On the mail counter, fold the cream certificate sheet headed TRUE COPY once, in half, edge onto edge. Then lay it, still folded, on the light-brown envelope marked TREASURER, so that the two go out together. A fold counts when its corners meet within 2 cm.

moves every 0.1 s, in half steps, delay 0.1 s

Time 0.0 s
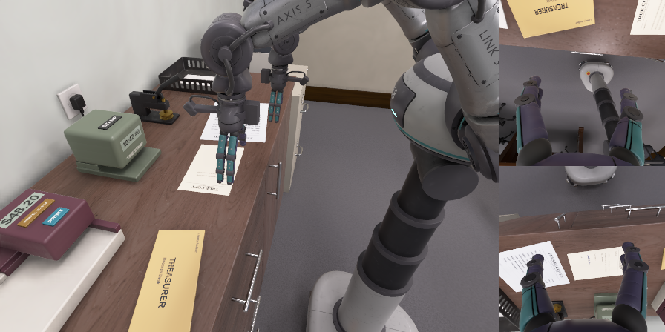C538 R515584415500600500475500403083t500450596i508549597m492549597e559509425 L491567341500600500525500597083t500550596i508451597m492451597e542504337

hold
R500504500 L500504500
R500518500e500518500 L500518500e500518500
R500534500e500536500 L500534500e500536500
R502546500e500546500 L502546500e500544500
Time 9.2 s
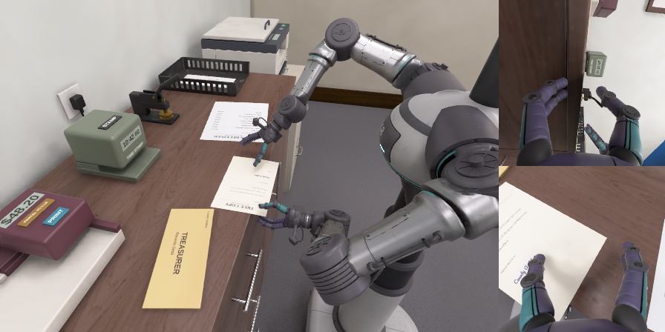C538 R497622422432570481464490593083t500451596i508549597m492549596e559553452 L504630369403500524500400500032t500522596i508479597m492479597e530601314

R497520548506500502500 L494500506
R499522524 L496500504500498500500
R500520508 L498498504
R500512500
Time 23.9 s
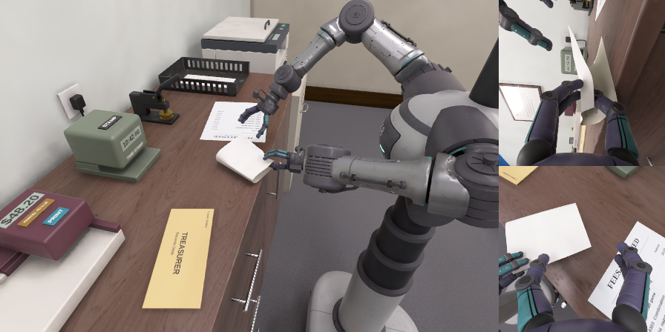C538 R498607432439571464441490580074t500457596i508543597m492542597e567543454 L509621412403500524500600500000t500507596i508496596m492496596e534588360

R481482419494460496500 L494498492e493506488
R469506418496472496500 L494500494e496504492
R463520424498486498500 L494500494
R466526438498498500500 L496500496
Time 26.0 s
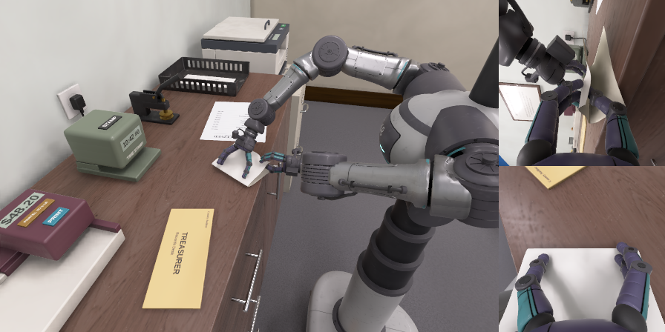C538 R485624404452571447422494562075t500457596i508543597m492542597e549560438 L507622409403500524500600500000t500507596i508496596m492496596e533589357

R500514498
R500510498 L500500498
R498508498 L500500498
hold
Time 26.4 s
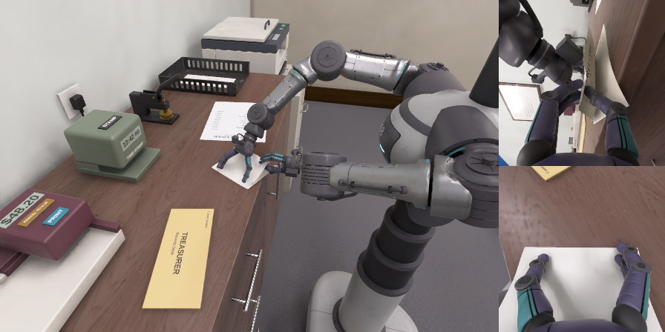C538 R485627404453571448422493562075t500456596i508543597m492542597e548562438 L506622409403500524500600500000t500507596i508496596m492496596e532589356

hold
hold
L502500500t500501500i500496500m500497500
L506500498t500504500i500493500m500493500
Rt500501500m500501500 L514500495t500508500i500490500m500490500
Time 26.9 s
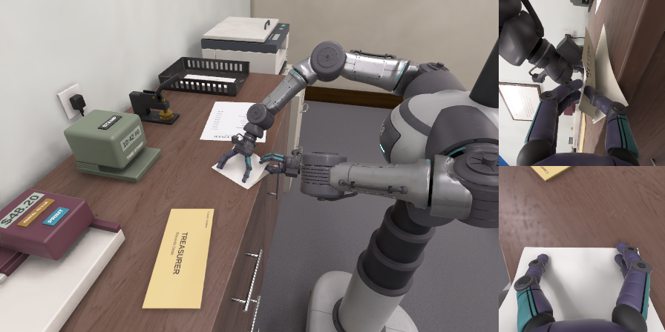C538 R485627404453571447421494562075t500456596i508543597m492542597e548563437 L507622409403500524500600500001t500508596i508495596m492495596e532589356

L521498491t500510500i500489500m500488500
L531498490t500512500i500488500m500488500
L537500488t500512500i500488500m500488500
R502504496500496502500t500502501 L541506482500502500500t500510500i500489500m500489500
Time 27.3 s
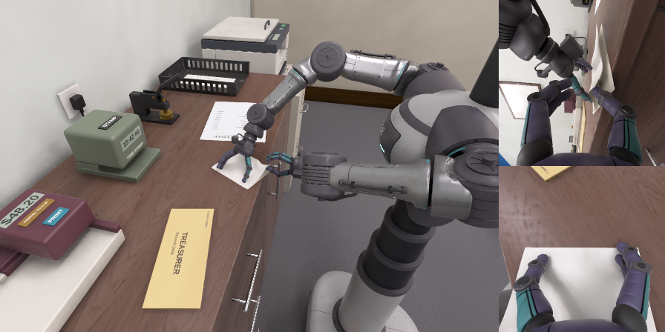C538 R485627404453571447421494562076t500456595i508543597m492543597e548563437 L512622407403500524500600500025t500519596i508483596m492482596e532589356

R503504490500492502500 L537510474500504500500
R505504482500488500500 L518516465500506500500
R506504474502484500500 L502520460500510500500
R508504467502480500500t500498500 L492520460500512500500
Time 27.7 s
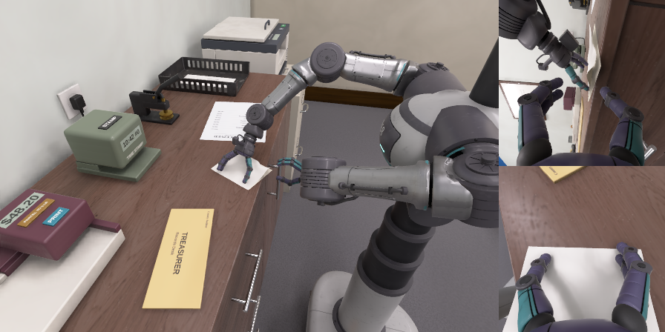C538 R486627402457571444417494556073t500459596i508543597m492543597e548563437 L518625401404500528500600500042t500527596i508474596m492474596e532591355

R510504465500476502500 L490518463500510500500
R510504465500474502500t500497500 L492514470500508500500
R510504465502476502500t500496500 L495510480500506500500
R510504467502478500500 L497504490
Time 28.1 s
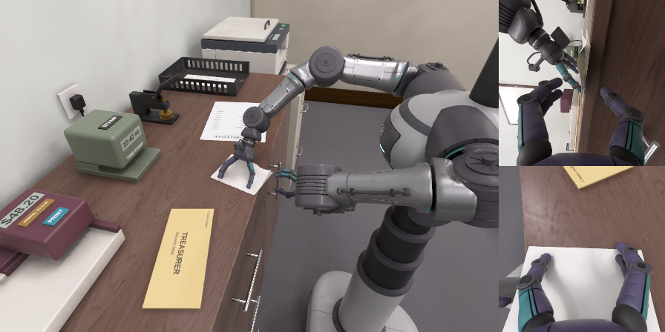C538 R488627395467570437409494541073t500459597i508543597m492543597e546565434 L516628394406500535500600500042t500527596i508474596m492473596e529591349

R510504471500480500500t500496499
R507504478500486502500
R503504484502490502500 L500500500
R503504490
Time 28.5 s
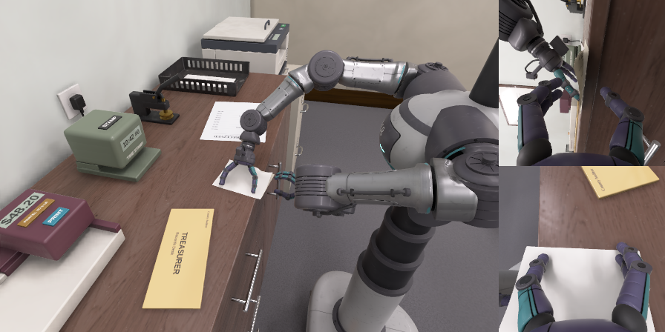C538 R489627390475571434405494530076t500456596i508543597m492543597e545566431 L516629393406500535500600500042t500527596i508474596m492473596e528591348

hold
hold
hold
L480500505500504500500t500496500i500503500m500503500
Rt500499500 L464500508500508500500t500495500i500505500m500505500
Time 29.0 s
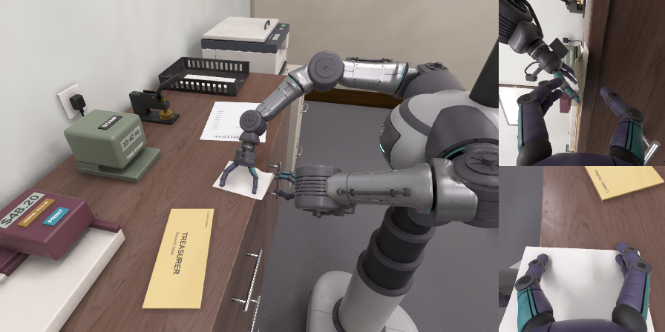C538 R489627389476571434404494528076t500456596i508543597m492543597e545566430 L516629393406500535500600500042t500527596i508474596m492473596e528591348

Rm500499500 L472498506t500495500
L490498503t500495500i500505500m500505500
Lt500495500i500505500m500505500
Rt500500499 L500502500t500495500m500505500
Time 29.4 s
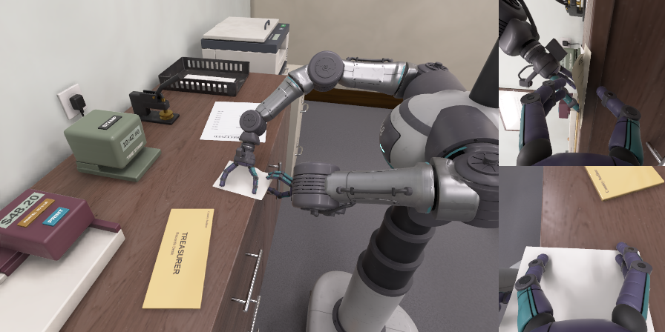C538 R489627389476571434404494528076t500456596i508543597m492543597e545566430 L511629395408500539500600500032t500522596i508478596m492478596e527589347

L500504500t500495500i500504500m500505500
Lt500495500i500504500m500505500
Lt500495500i500504500m500504500
Rt500500501 L500502500t500495500i500504500m500504500
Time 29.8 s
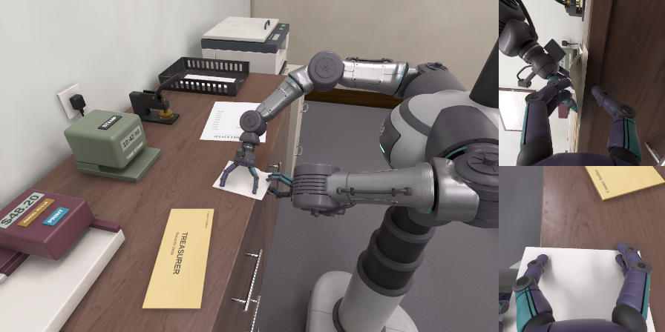C538 R489627389476571434404494528076t500456595i508543597m492543597e545566430 L511629395408500539500600500021t500516596i508483596m492483596e527589347

Lt500495500i500504500m500504500
Lt500495500i500504500m500504500
L500500498t500495500i500504500m500504500
R500504498t500501501 Lt500495500i500504500m500504500
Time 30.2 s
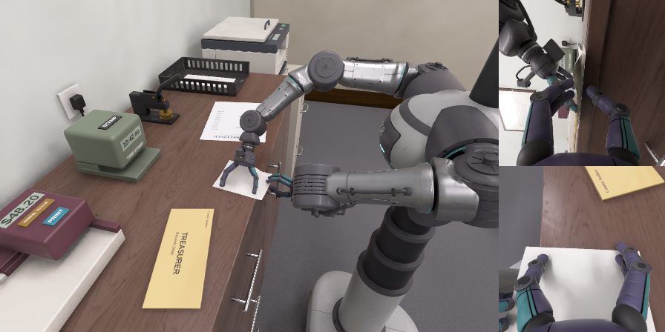C538 R489627389476571434404494528076t500456596i508543597m492543597e545566430 L511630395408500539500600500011t500510596i508487596m492488597e527589347

L500500500t500495500i500504500m500504500
Lt500495500i500504500m500504500
Lt500495500i500504500m500505500
R500504498500500502500 Lt500495500i500504500m500505500
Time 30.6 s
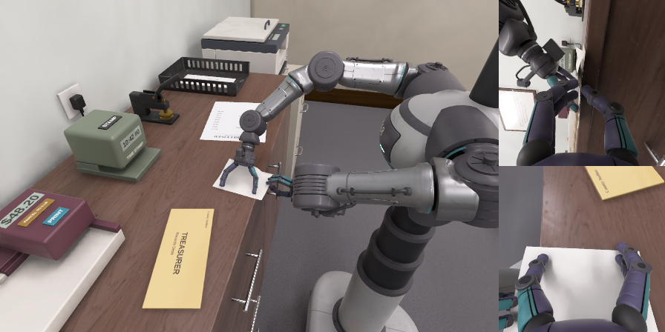C538 R489627389476571434404494528076t500456596i508543597m492543597e545566430 L511630395408500539500600500001t500504596i508492596m492492597e527589347

Lt500495499i500505500m500505500
Lt500495499i500506500m500506500
Rt500502500 Lt500497499i500507499m500507499
Li500508499m500508499
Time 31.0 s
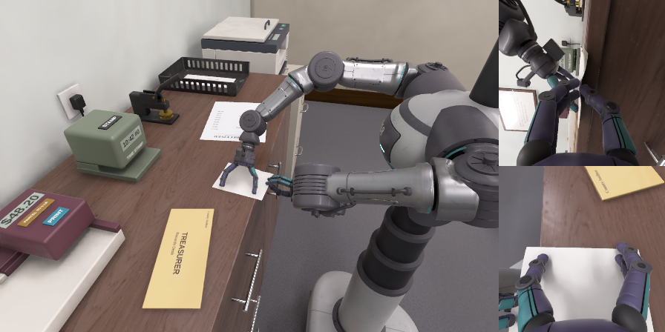C538 R489627389476571433404494528076t500456596i508543597m492543597e545567430 L511630395408500539500600500000t500503598i508493598m492494598e527589347

Li500509498
Lt500492496i500506497m500506497
Lt500489496i500507497m500507497
hold
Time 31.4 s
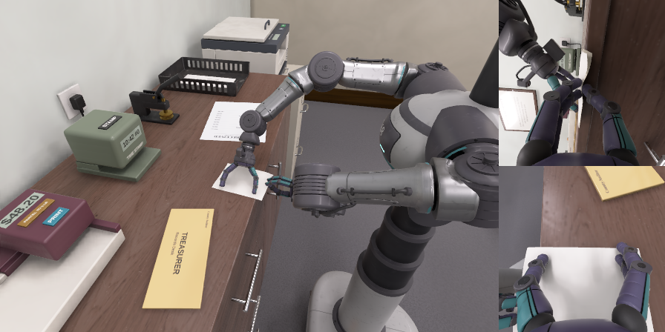C538 R489627389476571433404494528076t500456596i508543597m492543597e545567430 L511630395408500539500600500000t500505598i508494599m492496599e527589347

Lm500507497
Rt500503501
Lt500489495i500509496m500509496
Lt500488494
hold
Li500510496
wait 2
R500490498
R500472502
R505446520t500501500
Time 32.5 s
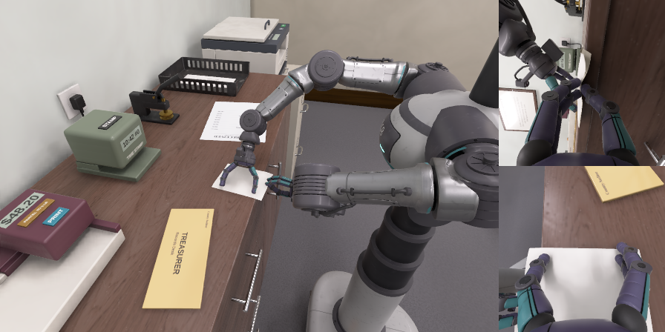C538 R489625389476571434404494528074t500458596i508543597m492543597e545566430 L511630395408500539500600500000t500504598i508493599m492496599e527589347

R513426543t500499500 L502496500
R526420567t500498500 L502480500
R537424584 L500458498e487474491
R548438593 L494434494500496500500e481458483
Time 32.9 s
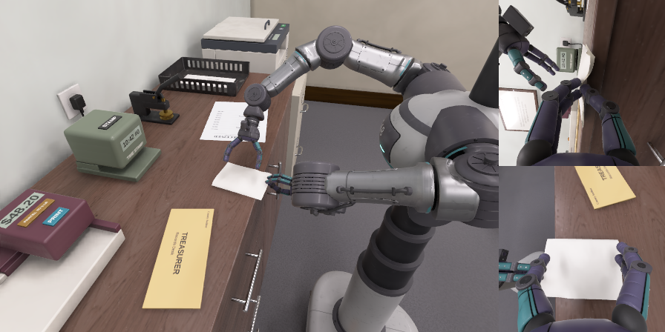C538 R493610400475571434404493528074t500457596i508543597m492543597e550554437 L511627395408500539500600500000t500504598i508494599m492496599e527588347

R552454595 L485420485500488500500
R549466585 L468434470500472498500
R540478570 L453460457502460498500
R522488541 L447482449502454498500
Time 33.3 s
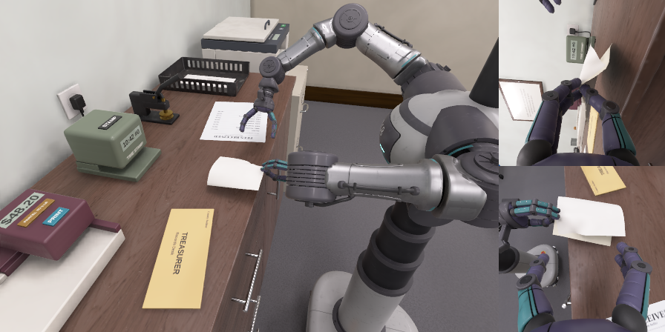C538 R504601419475571434404493529075t500457596i508543597m492543597e562545450 L506613390403501525501600500000t500504598i508494599m492497598e523579343

L445494447500452498500e495494488
R500500502 L445500447500452498500e498474508
R500500500 L445498447500452498500e501480512
L445496447500450498500
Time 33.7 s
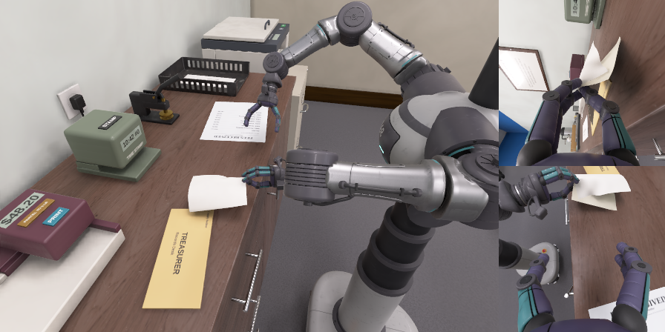C538 R505600422475571434404493528075t500457596i508543597m492543597e565544453 L494612378400503491502600501000t500503598i508495599m492497598e522576341

L443498445500450498500
L443500447500452498500
L445500449502454496500
L445504449504454494500
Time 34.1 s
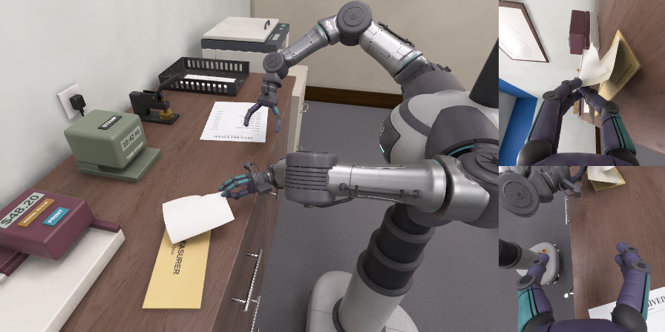C538 R505600422475571434404493528075t500457596i508543597m492543597e565544453 L482611366411504455503600502000t500503598i508495599m492498598e522576340

L447510453505456490500
L462526464515468481500
L479536479521482475500
L489526489515492483500
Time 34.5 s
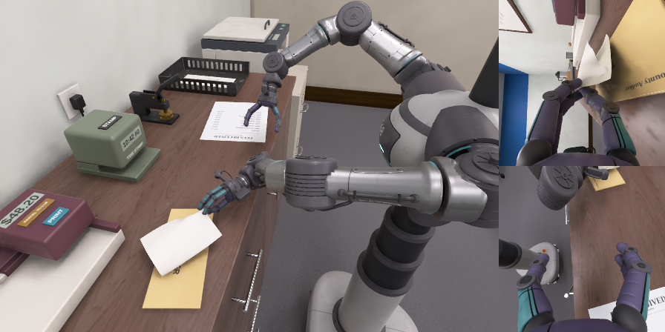C538 R505600422475571434404493528075t500457596i508543597m492543597e565544453 L472616357427518434513598512000t500503598i508495599m492498598e523580341

L496510496
L500502500502500498500
hold
hold
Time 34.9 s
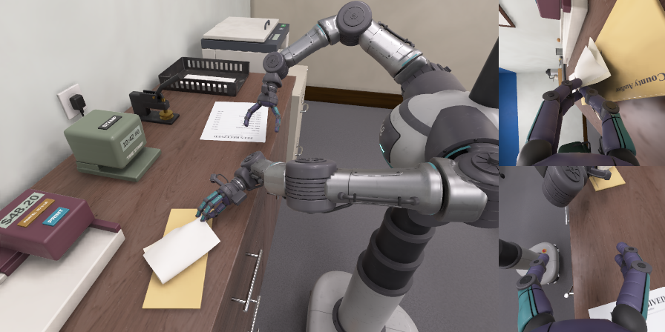C538 R505600422475571434404493528075t500457596i508543597m492543597e565544453 L471618356430525433518597517000t500503598i508495599m492498598e523581341

Lt500501499i500498500m500498500
hold
Lt500502500
Lt500502500m500498500
Lt500502499i500500499m500498500
